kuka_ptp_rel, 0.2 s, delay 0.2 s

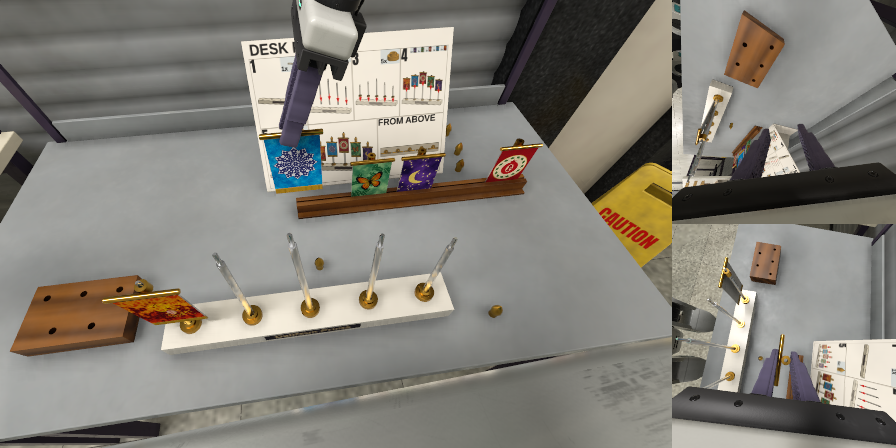R joints 111 23 -103 84 -60 70 -31, 503 -10 273, 2 34 -94, 100 -4 0, 22. L joints 84 93 -78 97 123 -68 -52, 462 411 263, 42 -53 -74, 78 62 0, 51. Torso joints 355. Base. Head -10 55. Camera 141 -12 553, 56 -10 -82, -17 -99 0

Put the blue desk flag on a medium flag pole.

R: PTP_REL {A1 4.06, A2 -1.86, A3 1.76, A4 1.82, A5 2.58, A6 1.18, A7 4.53}
R: GRIP(0.4)
L: PTP_REL {A1 0.12, A2 -0.01, A3 0.13, A4 -0.05, A5 -0.01, A6 -0.23, A7 0.11}
SET_torso({t1 -1.5})
